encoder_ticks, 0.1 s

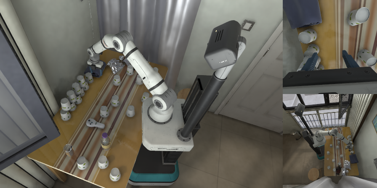R joints 42 53 82 0 44 -114, 528 -421 179, 1 0 -100, -95 31 -1, 72. Torso joints 614. Base. Camera 281 649 1297, -8 -61 -79, -100 1 9
2527,2656,2986,2052,2547,745,72,614,0,0,2048

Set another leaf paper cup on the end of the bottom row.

2580,2639,3051,2049,2501,694,72,614,0,0,2048
